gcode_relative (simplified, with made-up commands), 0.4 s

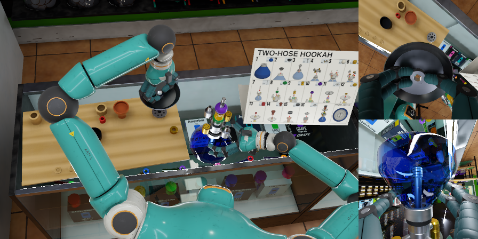R 408 32 88, 9 91 -41, -100 9 -2, 88, tips 0 -52 146, 12 59 147, -12 46 147. L 385 237 292, 1 -1 -100, 79 -61 1, 19, tips 0 19 129, 12 -17 131, -12 -17 130. Base. Camera -257 95 1190, 54 6 -84, 22 -97 7

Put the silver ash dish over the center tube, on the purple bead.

T1 G91 G1 X0.0 Y0.0 Z0.0 A0.0 B0.0 C0.0 S73.1
T2 G91 G1 X12.2 Y-83.1 Z32.2 A-0.2 B-0.1 C8.8 S3.8
